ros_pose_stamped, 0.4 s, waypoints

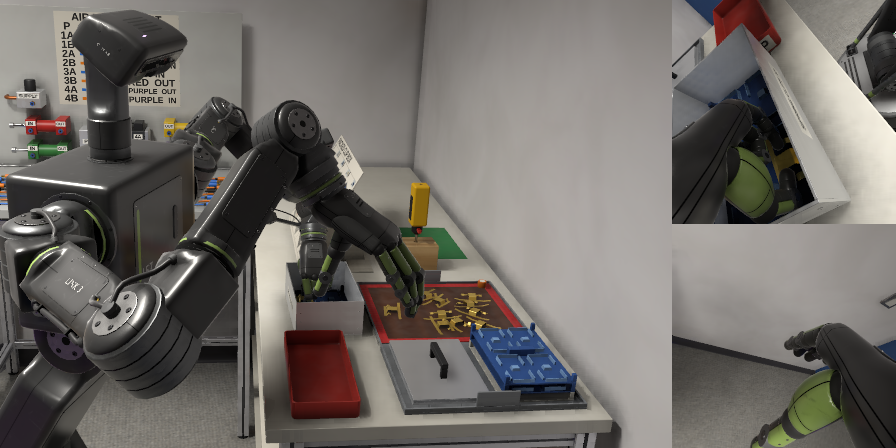R 461 -169 363, 0 0 -100, 100 0 0, 96, tips 15 -12 123, 21 106 124, 4 106 125, -13 107 122, -28 104 102. L 200 522 10, -5 4 -100, -38 92 6, 12, tips 17 -28 106, 17 -66 108, 6 -43 70, -10 -41 62, -22 -40 57. Base. Camera 612 -1026 754, -21 92 -33, 97 24 5
right_pose: {position: {x: 0.4613, y: -0.1694, z: 0.3632}, orientation: {x: -0.707, y: -0.707, z: 0.001, w: 0.000}}
right_gripper: {position: 0.0960}
right_thumb: {thumb_x: 0.0150, thumb_y: -0.0120, thumb_z: 0.1231}
right_index: {index_x: 0.0211, index_y: 0.1056, index_z: 0.1242}
right_middle: {middle_x: 0.0040, middle_y: 0.1062, middle_z: 0.1253}
right_ring: {ring_x: -0.0125, ring_y: 0.1067, ring_z: 0.1216}
right_little: {little_x: -0.0281, little_y: 0.1044, little_z: 0.1022}
left_pose: {position: {x: 0.2000, y: 0.5224, z: 0.0098}, orientation: {x: 0.196, y: -0.980, z: -0.024, w: 0.022}}
left_gripper: {position: 0.0119}
left_thumb: {thumb_x: 0.0168, thumb_y: -0.0276, thumb_z: 0.1060}
left_index: {index_x: 0.0175, index_y: -0.0657, index_z: 0.1080}
left_middle: {middle_x: 0.0065, middle_y: -0.0432, middle_z: 0.0704}
left_ring: {ring_x: -0.0096, ring_y: -0.0410, ring_z: 0.0622}
left_little: {little_x: -0.0216, little_y: -0.0400, little_z: 0.0566}
base: {forward: 0.0000, left: 0.0000, turn_left: 0.000}

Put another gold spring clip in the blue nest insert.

right_pose: {position: {x: 0.4612, y: -0.1695, z: 0.3632}, orientation: {x: -0.707, y: -0.707, z: 0.001, w: 0.000}}
right_thumb: {thumb_x: 0.0149, thumb_y: -0.0119, thumb_z: 0.1231}
left_pose: {position: {x: 0.2013, y: 0.5218, z: 0.0221}, orientation: {x: 0.196, y: -0.980, z: -0.025, w: 0.022}}
left_gripper: {position: 0.0121}
left_thumb: {thumb_x: 0.0169, thumb_y: -0.0275, thumb_z: 0.1059}
left_index: {index_x: 0.0175, index_y: -0.0660, index_z: 0.1079}
left_middle: {middle_x: 0.0065, middle_y: -0.0432, middle_z: 0.0732}
left_ring: {ring_x: -0.0096, ring_y: -0.0410, ring_z: 0.0645}
left_little: {little_x: -0.0215, little_y: -0.0400, little_z: 0.0578}
